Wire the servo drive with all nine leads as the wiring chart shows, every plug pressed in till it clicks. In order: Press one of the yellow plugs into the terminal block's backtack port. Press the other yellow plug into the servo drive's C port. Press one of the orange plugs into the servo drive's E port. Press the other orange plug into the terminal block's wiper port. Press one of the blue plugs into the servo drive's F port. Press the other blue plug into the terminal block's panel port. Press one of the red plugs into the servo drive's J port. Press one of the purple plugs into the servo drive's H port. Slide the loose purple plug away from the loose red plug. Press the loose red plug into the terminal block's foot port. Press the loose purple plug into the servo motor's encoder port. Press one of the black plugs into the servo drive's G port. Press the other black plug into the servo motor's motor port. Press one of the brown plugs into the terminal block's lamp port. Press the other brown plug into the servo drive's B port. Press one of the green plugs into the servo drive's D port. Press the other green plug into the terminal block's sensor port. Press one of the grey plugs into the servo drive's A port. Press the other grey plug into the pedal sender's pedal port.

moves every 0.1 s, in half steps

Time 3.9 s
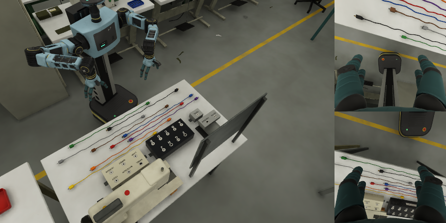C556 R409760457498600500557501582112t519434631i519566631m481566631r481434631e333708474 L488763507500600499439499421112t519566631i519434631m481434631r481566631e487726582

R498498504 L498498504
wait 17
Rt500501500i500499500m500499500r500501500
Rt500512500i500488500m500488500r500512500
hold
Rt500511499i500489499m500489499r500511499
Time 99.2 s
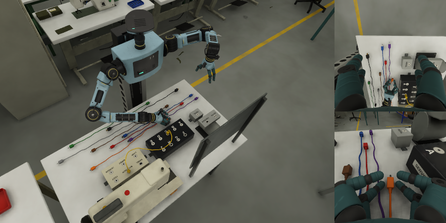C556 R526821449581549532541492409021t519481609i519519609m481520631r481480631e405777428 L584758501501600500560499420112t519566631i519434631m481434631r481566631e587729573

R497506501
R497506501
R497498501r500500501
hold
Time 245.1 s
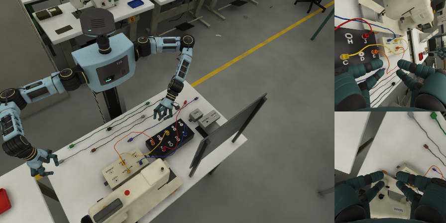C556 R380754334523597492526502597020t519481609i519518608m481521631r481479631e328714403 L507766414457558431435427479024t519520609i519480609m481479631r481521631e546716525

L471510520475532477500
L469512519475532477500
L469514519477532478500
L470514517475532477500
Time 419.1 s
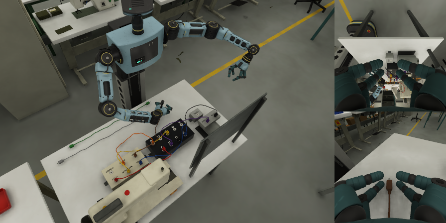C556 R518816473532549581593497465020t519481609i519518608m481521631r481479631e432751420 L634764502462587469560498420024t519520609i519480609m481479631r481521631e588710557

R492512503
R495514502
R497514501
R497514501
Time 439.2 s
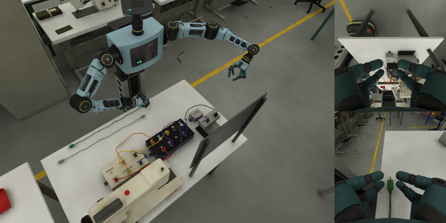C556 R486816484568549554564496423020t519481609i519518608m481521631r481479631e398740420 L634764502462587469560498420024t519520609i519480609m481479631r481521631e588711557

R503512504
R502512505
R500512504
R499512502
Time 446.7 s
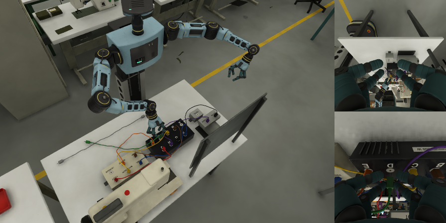C556 R509802407529587460578503563020t519481609i519518608m481513629r481486630e432712403 L634764502462587469560498420024t519520609i519480609m481479631r481521631e588711557

hold
R497500501
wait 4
R497500496
R498502495
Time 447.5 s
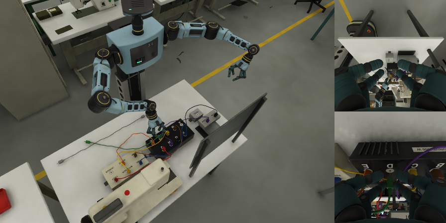C556 R509803406529587460578503563020t519481609i519518608m481513629r481486630e432713403 L634764502462587469560498420024t519520609i519480609m481479631r481521631e588711557

R498504495
hold
R497504501
hold
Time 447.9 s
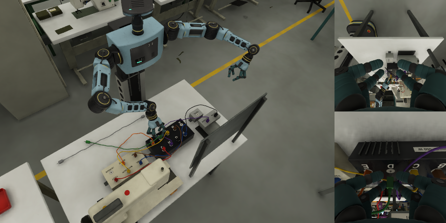C556 R509803406529587460578503563020t519481609i519518608m481513629r481486630e432713403 L634764502462587469560498420024t519520609i519480609m481479631r481521631e588711557

R497504501
hold
R497504501
hold
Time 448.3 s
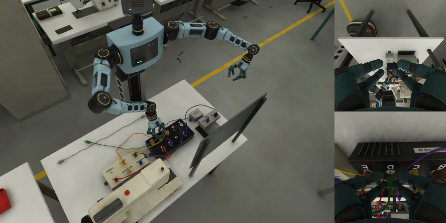C556 R509804406529587460578503563020t519481609i519518608m481513629r481486630e432713403 L634764502462587469560498420024t519520609i519480609m481479631r481521631e588711557

R497504501
R496504503
R496504505
hold
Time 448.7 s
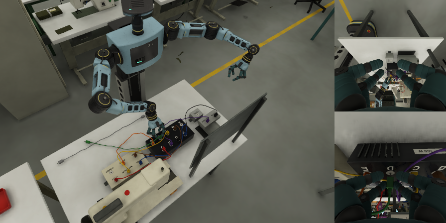C556 R509805406529587460578503563020t519481609i519518608m481513629r481486630e432714404 L634764502462587469560498420024t519520609i519480609m481479631r481521631e588711557

R496502505
R496502503
R496504503
R497502501
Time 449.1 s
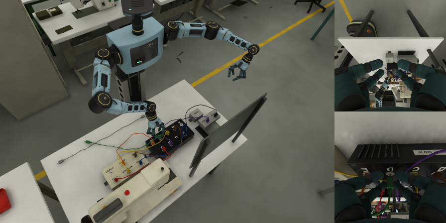C556 R509805407529587460578503563020t519481609i519518608m481513629r481486630e432714404 L634764502462587469560498420024t519520609i519480609m481479631r481521631e588711557

hold
hold
R497504501
R497506501
R497510501
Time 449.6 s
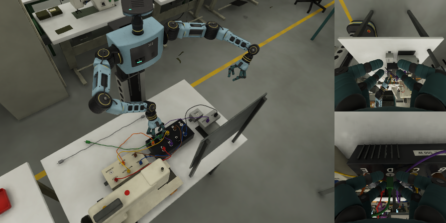C556 R509806407529587460578503563020t519481609i519518608m481513629r481486630e432714404 L634764502462587469560498420024t519520609i519480609m481479631r481521631e588711557

R497510501
R498510499
R498508499
R496508500
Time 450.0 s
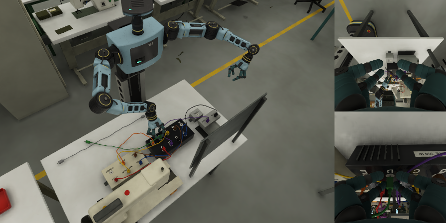C556 R509807407529587459578503563020t519481609i519518608m481512629r481486630e432715404 L634764502462587469560497420024t519520609i519480609m481479631r481521631e588711557

R496510500
R496510500
R497510501
R497510501
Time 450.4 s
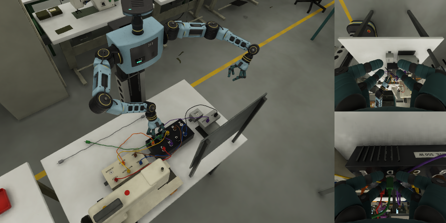C556 R509807407530586459578503563020t519481609i519518608m481512629r481486630e432716404 L634764502462587468560497420024t519520609i519480609m481479631r481521631e588711557

R498512499
R496512498
hold
hold
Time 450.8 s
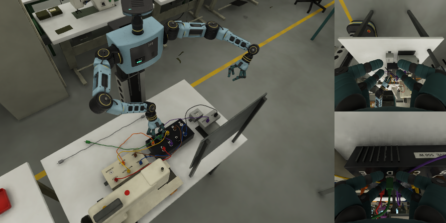C556 R509807407530586459578503563020t519481609i519518608m481512628r481486630e433716404 L634764502462587468560497420024t519520609i519480609m481479631r481521631e588711557

R496512500
hold
R496512498
hold
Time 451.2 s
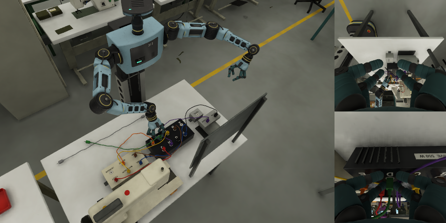C556 R509808407530586459577503563020t519481609i519518608m481512628r481486630e433716404 L634764502462587469560498420024t519520609i519480609m481479631r481521631e588711557

hold
hold
R496502500
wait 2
R496500498
hold
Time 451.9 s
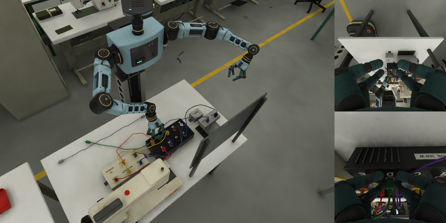C556 R509808407529587460577503563020t519481609i519518608m481512628r481486630e433716404 L634764502462587469560498420024t519520609i519480609m481479631r481521631e588711557

R496498500
hold
hold
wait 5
Rm500509499r500491499
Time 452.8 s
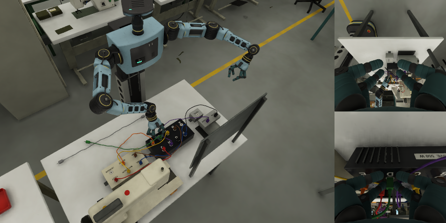C556 R509808407529587460577503563020t519481609i519518608m481512629r481486630e432716404 L634764502462587469560498420024t519520609i519480609m481479631r481521631e588711558

Rm500507498r500492499
Rm500507498r500493498
Rm500508500r500494500
Rm500504503r500498502
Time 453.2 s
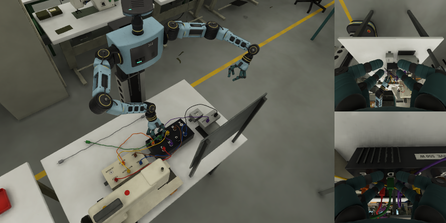C556 R508808407529587460578503563020t519481609i519518608m481519627r481479628e432716404 L634764502462587469560498420024t519520609i519480609m481479631r481521631e588711557

Rm500501503r500500503
Rm500499503r500502502
Rm500500502
hold
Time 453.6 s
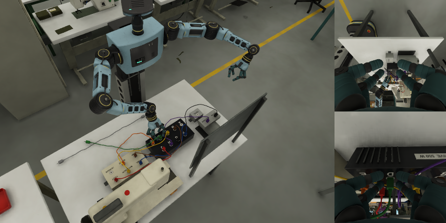C556 R509808407529587460578503563020t519481609i519518608m481520630r481478631e432716404 L634764502462587469560498420024t519520609i519480609m481479631r481521631e588711557

Rm500501501
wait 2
R496482503
R496464505
R490442511
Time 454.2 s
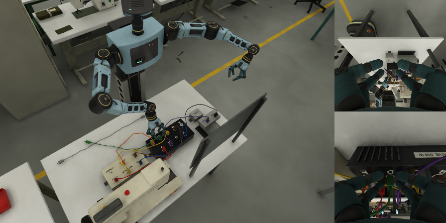C556 R508806407529587460577503563020t519481609i519518608m481520631r481479631e432715404 L634764502462587469560498420024t519520609i519480609m481479631r481521631e588711557

R483428517501500503500
R466418526505496509500
R448414535508494517500e459442498 Le499500497
R429420544512490521500
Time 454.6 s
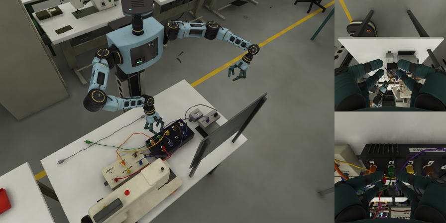C556 R504793411527589462576505564020t519481609i519518608m481521631r481479631e426708403 L634764502462587469560498420024t519520609i519480609m481479631r481521631e588711557

R418432548516488527500
R414454542517488530500
R415472531518488533500
R414486519520486533500
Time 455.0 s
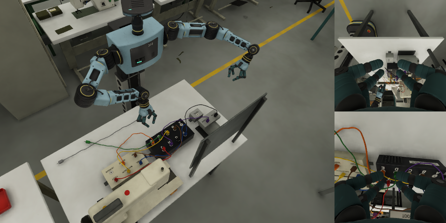C556 R490784418515595471571510570020t519481609i519518608m481521631r481479631e416701404 L634764502462587469560498420024t519520609i519480609m481479631r481521631e588711557

R412492509520486533500
R408496499520486533500
R405498491520486533500e438510520
R403500481521486534500
